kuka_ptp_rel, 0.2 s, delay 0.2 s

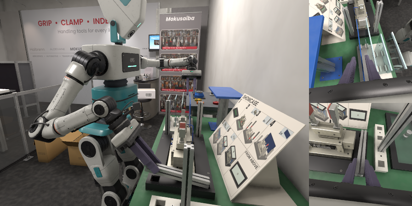R joints -22 32 26 132 -136 75 -3, 415 -379 881, 65 9 -76, 14 -99 0, 24. L joints 79 75 -75 104 -61 73 -56, 442 253 1013, 9 -60 -79, -99 -14 0, 30. Torso joints 381. Base. Camera 568 -836 1223, -32 91 -25, 94 33 0

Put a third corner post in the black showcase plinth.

R: PTP_REL {A1 1.61, A2 1.50, A3 -0.71, A4 0.34, A5 0.18, A6 2.45, A7 1.62}
R: GRIP(0.0)
